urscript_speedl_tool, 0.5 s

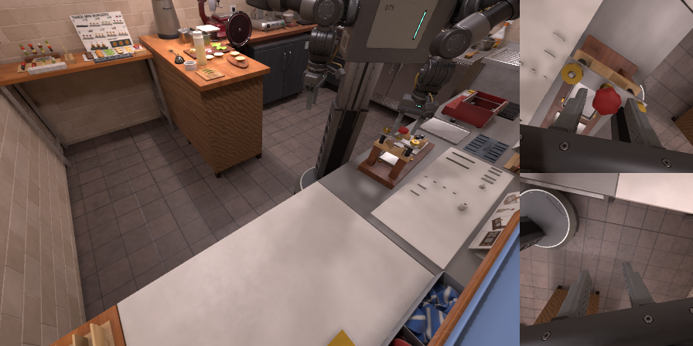R 198 398 771, 0 100 0, -51 0 -86, 42. L 554 466 702, 0 100 0, -86 0 51, 50. Base. Camera 1580, 0 71 70, 100 0 0

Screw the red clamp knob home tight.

speedl(in_tool([0.000, 0.000, 0.000, 0.00, 0.00, 0.00]), a=5) # right
rq_move(159) # right
speedl(in_tool([-0.066, -0.096, -0.110, 0.00, 0.00, 0.00]), a=5) # left
rq_move(94) # left
set_base([0.000, 0.000, 0.000])
